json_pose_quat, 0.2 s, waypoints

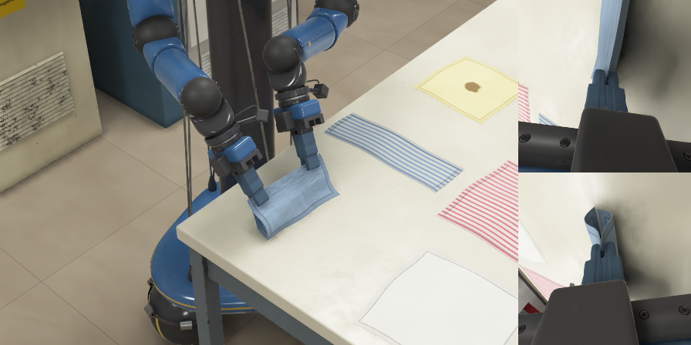R 564 24 923, 33 44 -83, -63 -56 -54, 2. L 468 130 923, 53 21 -82, -62 -56 -55, 2. Camera 1798 11 2015, -77 1 -64, 4 100 -3
{"right": {"position": [0.564, 0.024, 0.923], "rotation": [0.279, -0.880, 0.378, -0.070], "gripper": 0.002}, "left": {"position": [0.468, 0.130, 0.923], "rotation": [0.221, -0.859, 0.415, -0.201], "gripper": 0.002}}

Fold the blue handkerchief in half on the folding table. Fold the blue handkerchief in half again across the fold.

{"right": {"position": [0.546, 0.008, 0.904], "rotation": [0.385, -0.844, 0.354, -0.122], "gripper": 0.000}, "left": {"position": [0.449, 0.114, 0.904], "rotation": [0.326, -0.817, 0.408, -0.245], "gripper": 0.005}}
